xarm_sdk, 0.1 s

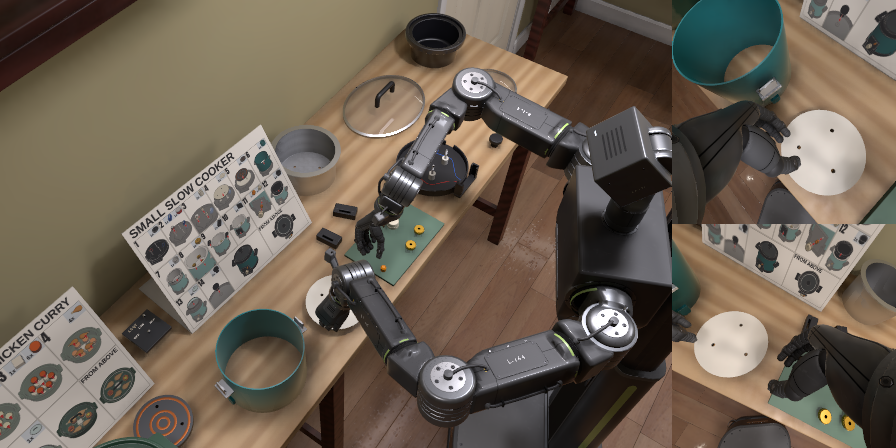R 520 -31 120, -20 45 -87, 81 -42 -41, 28, tips 12 19 104, 18 60 105, 3 60 105, -10 61 102, -23 62 92. L 577 110 94, -13 -55 -82, -59 -63 51, 29, tips 13 -19 104, 18 -60 105, 3 -60 105, -10 -61 102, -23 -62 92. Base. Camera 430 849 1399, 12 -59 -80, -98 -19 0
right.set_servo_cartesian([520.1, -31.5, 120.4, -154.9, -16.4, 55.4])
right.set_gripper_position(299)
right.move_thumb(12.3, 19.1, 104.1)
right.move_index(17.6, 60.2, 105.5)
right.move_middle(3.4, 60.0, 105.4)
right.move_ring(-10.4, 60.7, 102.2)
right.move_little(-23.1, 62.4, 92.0)
left.set_servo_cartesian([577.4, 109.6, 94.2, 148.1, -14.0, -34.4])
left.set_gripper_position(306)
left.move_thumb(12.8, -18.7, 104.1)
left.move_index(17.7, -60.2, 104.9)
left.move_middle(3.2, -60.3, 105.0)
left.move_ring(-10.3, -60.9, 102.2)
left.move_little(-22.8, -62.2, 92.1)
base.move(0.0, 0.0, 0.0)

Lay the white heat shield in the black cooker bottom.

right.set_servo_cartesian([538.0, -27.6, 111.2, -151.5, -14.6, 42.2])
right.set_gripper_position(301)
right.move_thumb(12.6, 19.1, 104.0)
right.move_index(17.6, 59.7, 105.3)
right.move_middle(3.4, 60.7, 105.7)
right.move_ring(-10.5, 60.6, 102.3)
right.move_little(-23.1, 62.2, 92.0)
left.set_servo_cartesian([581.3, 115.2, 89.3, 146.6, -12.0, -25.9])
left.set_gripper_position(308)
left.move_thumb(13.0, -19.0, 104.2)
left.move_index(17.6, -60.2, 104.8)
left.move_middle(3.3, -60.4, 105.0)
left.move_ring(-10.3, -60.8, 102.3)
left.move_little(-22.7, -62.0, 92.1)
base.move(-0.1, 0.0, 0.0)
